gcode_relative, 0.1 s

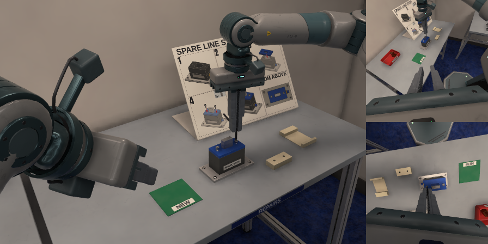R 533 -322 120, 1 0 -100, 58 81 0, 4. L 437 105 279, 18 -68 -71, -97 -26 0, 24. Base. Camera 122 359 586, 57 -65 -49, -77 -64 -5

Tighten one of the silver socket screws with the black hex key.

T1 G91 G1 X-0.3 Y0.9 Z0.3 A0.1 B0.0 C12.1 S0.0
